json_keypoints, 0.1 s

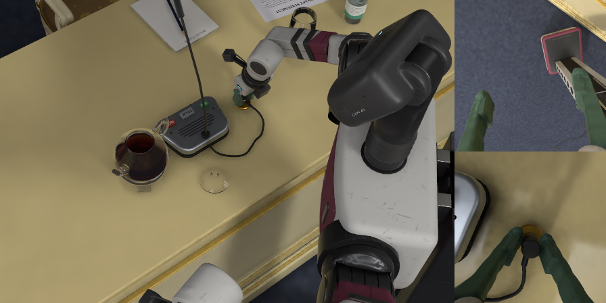R 287 -525 31, 19 -20 -96, -71 -71 1, 20. L 271 287 474, 0 0 -100, 0 -100 0, 100. Camera 242 641 1553, 3 -55 -84, -99 -14 5
{"right": {"points": [263.7, -501.1, 146.6, 300.9, -510.8, 31.1, 272.5, -539.2, 31.4]}, "left": {"points": [271.2, 286.7, 594.2, 271.3, 226.7, 474.2, 271.2, 346.7, 474.3]}}

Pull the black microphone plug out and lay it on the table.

{"right": {"points": [263.6, -501.1, 157.4, 293.9, -518.0, 42.0, 279.7, -532.2, 42.1]}, "left": {"points": [270.8, 287.4, 594.4, 270.8, 227.3, 474.4, 270.8, 347.3, 474.3]}}
